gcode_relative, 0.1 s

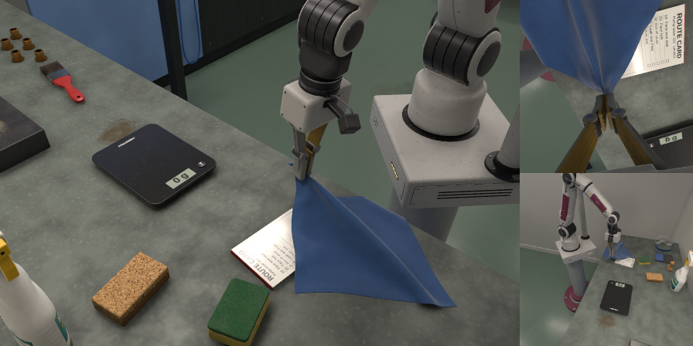R 362 228 952, 9 -6 -99, 80 60 4, 2. Camera 466 876 1523, -3 -75 -67, -100 5 -1

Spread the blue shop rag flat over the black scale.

G91 G1 X21.1 Y-9.7 Z0.7 A-0.8 B-0.5 C2.8 S0.0
